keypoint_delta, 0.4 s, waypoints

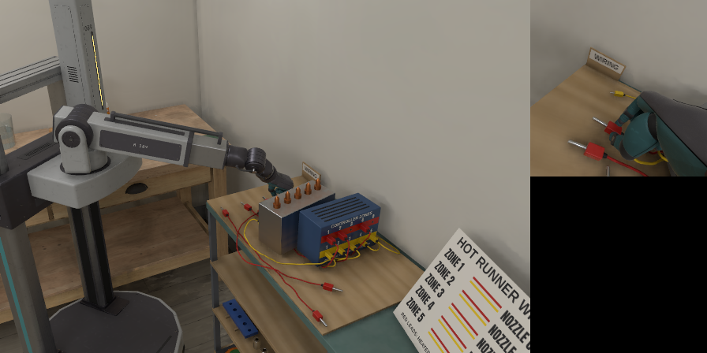R 65 994 1649, -6 98 17, 94 0 34, 0, tips 15 39 121, 16 63 122, 7 32 70, -8 28 65, -17 31 57. Base. Camera 1884, 1 48 88, 100 -1 0

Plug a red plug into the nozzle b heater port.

R499490497508500506510500498t506535477i508459479m500500500r500501498l501500500 B500500500
